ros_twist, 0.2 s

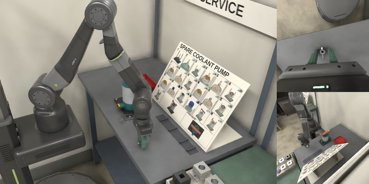R 380 -273 18, 0 0 -100, 13 99 0, 34. Base. Camera -43 -1059 873, 38 74 -55, 89 -46 0

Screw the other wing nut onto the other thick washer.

twist: {linear: {x: -0.002, y: 0.000, z: -0.015}, angular: {x: 0.00, y: 0.00, z: 0.00}}
gripper: {position: 0.034}
cmd_vel: {linear: {x: 0.000, y: 0.000}, angular: {z: 0.00}}
